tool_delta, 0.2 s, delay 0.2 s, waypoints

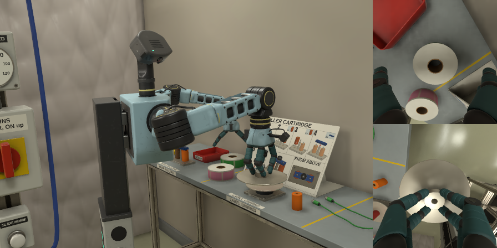R 206 355 1070, 0 100 0, -68 0 -74, 18, tips 19 -18 129, 19 16 129, -19 14 129, -19 -16 129. L 210 475 1859, 0 100 0, 99 0 -15, 112, tips 18 89 118, 19 -89 118, -19 -89 117, -19 89 118. Base. Camera 583, -1 18 98, 100 5 0

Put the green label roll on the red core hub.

R501500500499500500486t498514495i503473485m503480491r503525487 L499502565500500500500t500492504i500511506m500511506r500490506 B500500500
